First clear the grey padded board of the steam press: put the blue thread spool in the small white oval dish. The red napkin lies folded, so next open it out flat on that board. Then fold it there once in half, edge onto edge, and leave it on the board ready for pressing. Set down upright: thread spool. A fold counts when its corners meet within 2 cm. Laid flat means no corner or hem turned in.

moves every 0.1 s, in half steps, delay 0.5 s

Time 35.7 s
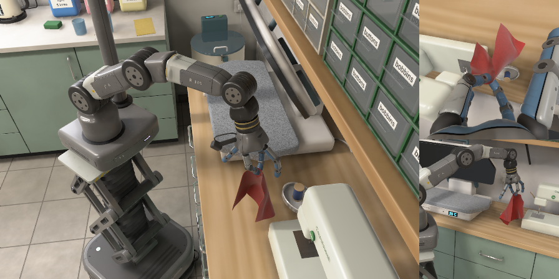C543 R527670410521595479554507584000t500495622i600500605m500507622r448500623e455621454

R490490523484480521500
R490490523484480521500
R491490521484480521500
R490490520485482519500
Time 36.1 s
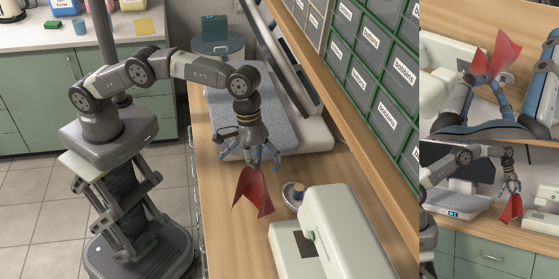C543 R525669414511595471542522588000t500495622i600500605m500507622r448500623e457621459

R491492518489484517500
R492494514492488514500
R494496508494492508500
R495496504
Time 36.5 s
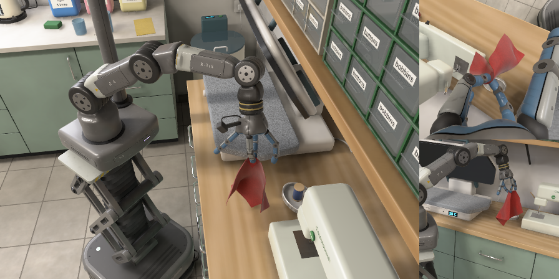C543 R524667418502592461524537590000t500495622i600500605m500507622r448500623e458620464

hold
R497496500500500500500
R497498500
hold
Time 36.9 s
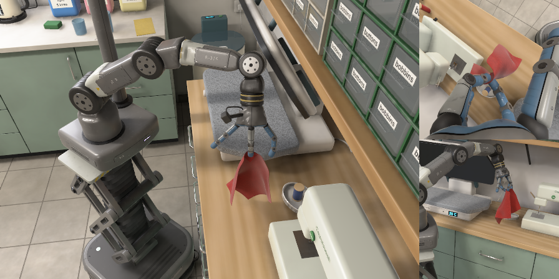C543 R523666422496589454509546588000t500495622i600500605m500507622r448500623e459619467

hold
hold
hold
hold
